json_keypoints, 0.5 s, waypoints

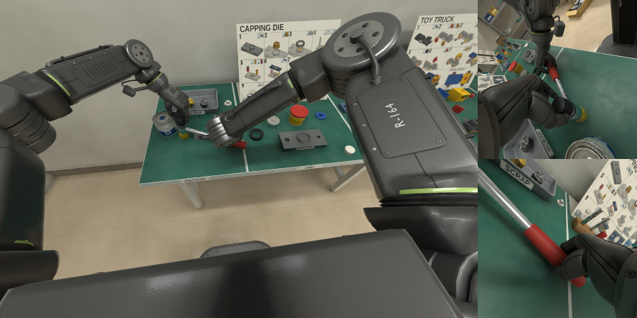R 505 -27 14, -1 0 -100, 93 -36 0, 0, tips 13 34 103, 20 48 104, 5 47 104, -9 36 47, -18 35 43. L 577 140 99, 4 12 -99, 33 93 13, 19, tips 13 -18 104, 12 -61 105, 6 -37 53, -9 -36 47, -18 -35 43. Base. Camera 125 -8 497, 54 -7 -84, -13 -99 0
{"right": {"points": [506.0, -27.0, 134.1, 495.9, -23.7, 14.1, 514.9, -31.0, 14.1], "thumb": [12.8, 34.3, 103.1], "index": [19.6, 47.8, 104.1], "middle": [5.4, 46.6, 104.0], "ring": [-8.7, 36.5, 46.7], "little": [-18.2, 34.9, 42.9]}, "left": {"points": [571.4, 124.7, 217.5, 583.2, 157.8, 101.2, 570.1, 121.4, 96.0], "thumb": [12.7, -17.6, 104.4], "index": [11.7, -61.0, 105.4], "middle": [5.5, -37.4, 52.9], "ring": [-8.8, -35.7, 47.3], "little": [-18.0, -34.6, 42.7]}, "base": [0.0, 0.0, 0.000]}

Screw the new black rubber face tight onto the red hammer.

{"right": {"points": [505.8, -27.6, 135.1, 496.0, -24.0, 15.1, 514.7, -31.1, 15.0], "thumb": [13.4, 46.4, 98.6], "index": [19.1, 43.5, 102.8], "middle": [5.2, 42.8, 102.6], "ring": [-8.8, 36.2, 46.3], "little": [-17.7, 34.6, 43.2]}, "left": {"points": [571.6, 124.4, 217.6, 584.9, 161.1, 101.7, 568.7, 117.2, 95.6], "thumb": [12.7, -12.6, 104.4], "index": [11.9, -66.9, 105.3], "middle": [5.5, -37.2, 58.7], "ring": [-8.8, -34.2, 51.9], "little": [-18.1, -33.1, 46.4]}, "base": [0.1, 0.0, 0.000]}
